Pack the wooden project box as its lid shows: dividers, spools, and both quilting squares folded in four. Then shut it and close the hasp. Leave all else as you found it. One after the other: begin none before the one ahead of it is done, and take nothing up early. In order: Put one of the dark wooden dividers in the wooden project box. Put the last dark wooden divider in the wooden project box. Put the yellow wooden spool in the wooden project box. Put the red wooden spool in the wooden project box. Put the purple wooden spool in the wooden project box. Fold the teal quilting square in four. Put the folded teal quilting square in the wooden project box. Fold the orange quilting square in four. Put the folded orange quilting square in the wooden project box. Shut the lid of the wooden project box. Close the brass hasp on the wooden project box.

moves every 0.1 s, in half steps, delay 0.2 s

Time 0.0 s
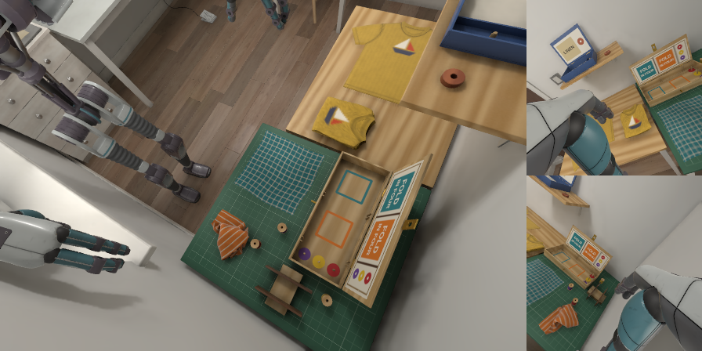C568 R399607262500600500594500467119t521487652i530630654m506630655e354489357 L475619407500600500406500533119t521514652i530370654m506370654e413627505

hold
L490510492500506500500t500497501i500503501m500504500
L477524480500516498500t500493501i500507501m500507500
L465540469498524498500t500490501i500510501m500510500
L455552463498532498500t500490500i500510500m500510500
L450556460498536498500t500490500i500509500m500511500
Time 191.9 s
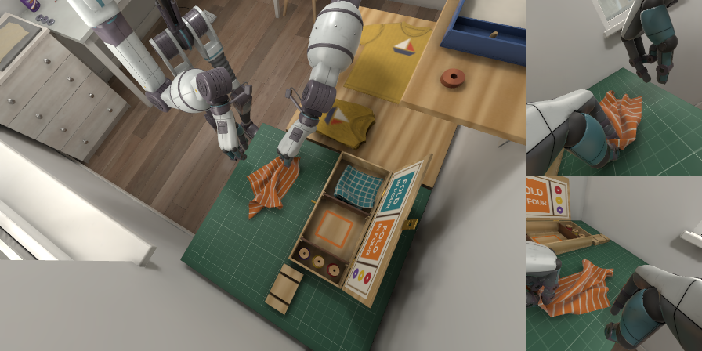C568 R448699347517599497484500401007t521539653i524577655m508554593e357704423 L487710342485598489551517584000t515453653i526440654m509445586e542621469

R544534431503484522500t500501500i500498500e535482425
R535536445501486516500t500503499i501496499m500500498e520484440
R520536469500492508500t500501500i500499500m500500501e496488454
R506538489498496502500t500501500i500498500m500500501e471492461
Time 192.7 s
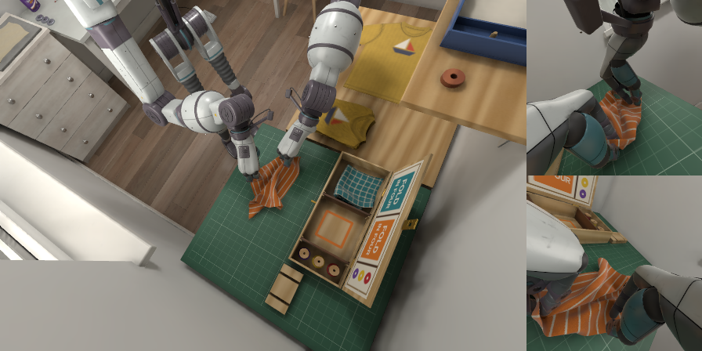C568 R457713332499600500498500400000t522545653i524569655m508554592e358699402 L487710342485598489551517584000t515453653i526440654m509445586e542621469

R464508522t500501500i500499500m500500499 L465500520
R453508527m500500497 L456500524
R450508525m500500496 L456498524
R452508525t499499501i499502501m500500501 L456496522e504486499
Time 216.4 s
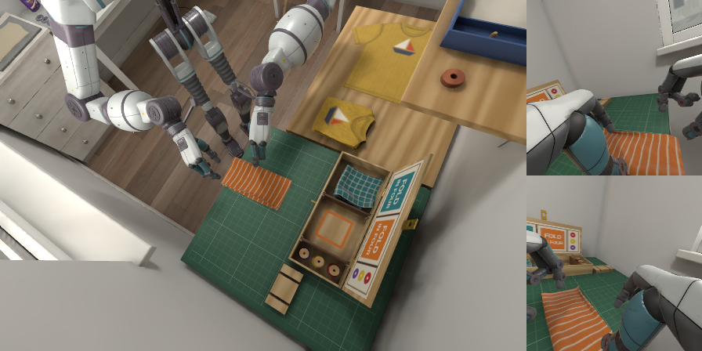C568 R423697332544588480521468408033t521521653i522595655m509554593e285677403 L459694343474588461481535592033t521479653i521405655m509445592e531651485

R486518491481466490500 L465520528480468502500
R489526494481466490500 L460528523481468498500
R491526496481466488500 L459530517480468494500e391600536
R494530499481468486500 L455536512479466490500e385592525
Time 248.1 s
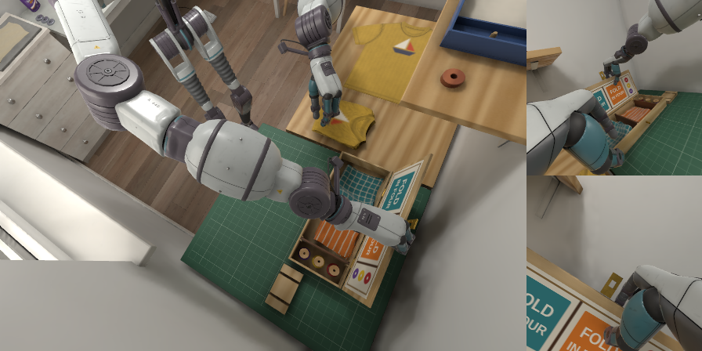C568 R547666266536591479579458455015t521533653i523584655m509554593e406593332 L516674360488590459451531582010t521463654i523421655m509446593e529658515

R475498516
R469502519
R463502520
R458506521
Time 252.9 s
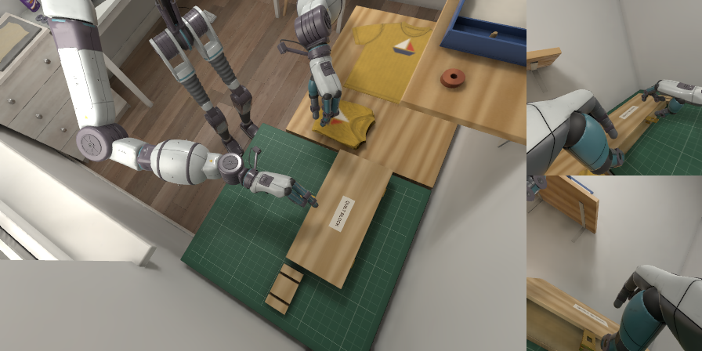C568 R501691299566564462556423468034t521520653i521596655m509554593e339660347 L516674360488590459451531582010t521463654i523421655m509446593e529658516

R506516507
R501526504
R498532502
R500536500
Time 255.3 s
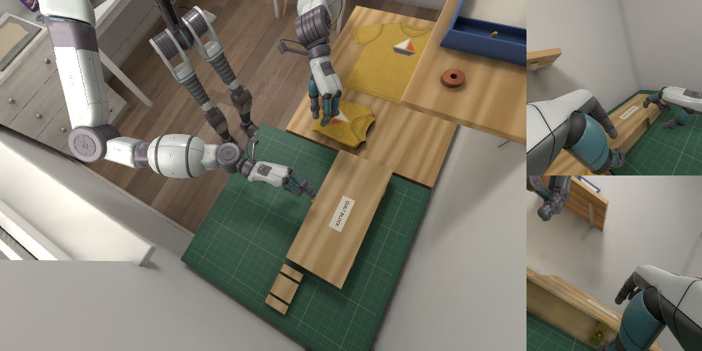C568 R494693308559573465563431464049t522510653i521605655m509554593e332649340 L516674360488590459451531582010t521463654i523421655m509446593e529658515

R465438520514498526500e487390452
R475454516510498518500e491420469
R485472507506500511500e498452482
R494488501504500507500e500478490
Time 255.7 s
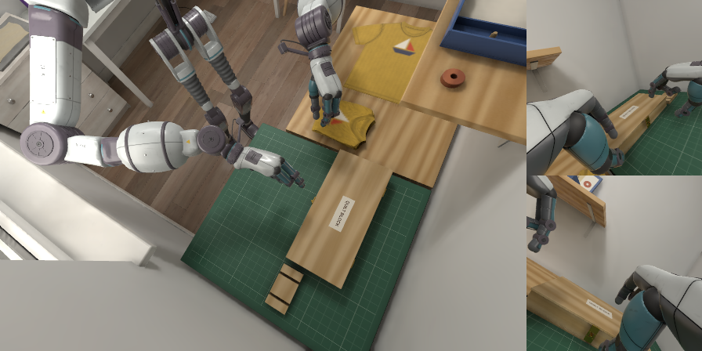C568 R486680312546584473573446458049t522510653i521605655m509554593e328627330 L516674360488590459451531582010t521463654i523421655m509446593e529658516

Re501492496
R502498500
hold
hold
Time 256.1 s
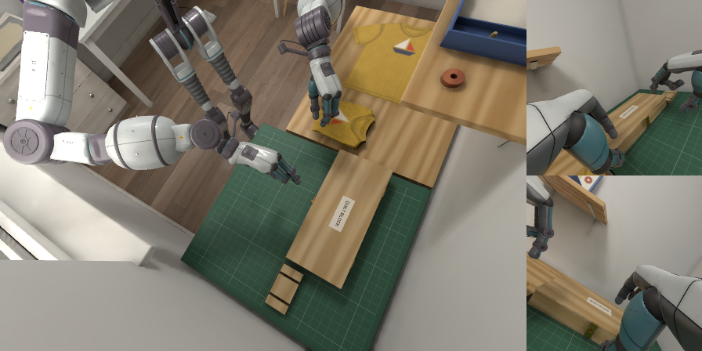C568 R485677313543587475575450457049t522510653i521605655m509554593e328624329 L516674360488590459451531582010t521463654i523421655m509446593e529658515

hold
hold
R500502502
hold
hold
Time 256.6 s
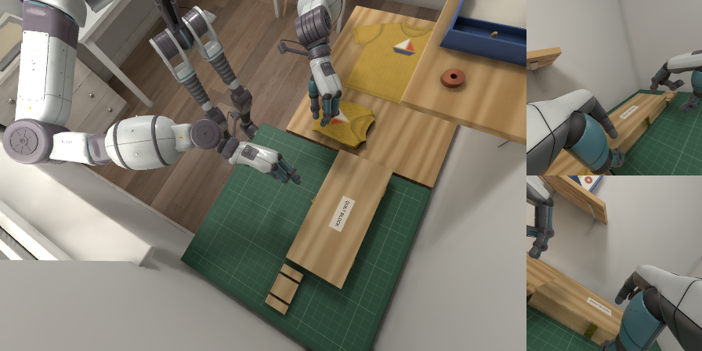C568 R485677313543587475575450457049t522510653i521605655m509554593e328625329 L516674360488590459451531582010t521463654i523421655m509446593e529658515

hold
hold
hold
hold
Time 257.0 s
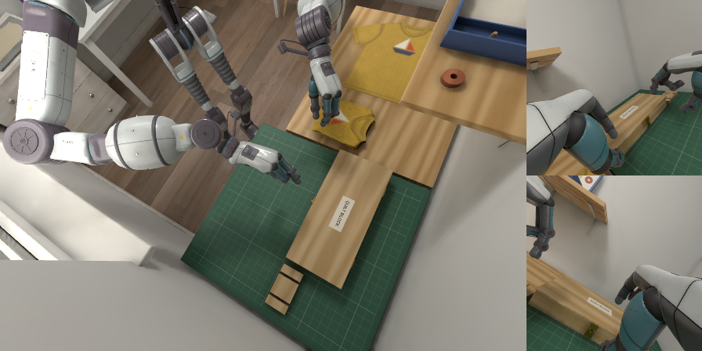C568 R485678313543587475575450457049t522510653i521605655m509554593e328625329 L516674360488590459451531582010t521463654i523421655m509446593e529658515

hold
hold
hold
hold
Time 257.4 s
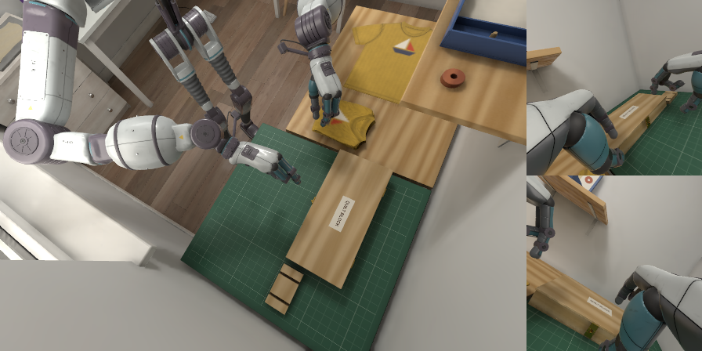C568 R485678313543587475575450457049t522510653i521605655m509554593e328625329 L516674360488590459451531582010t521463654i523421655m509446593e529658515

done
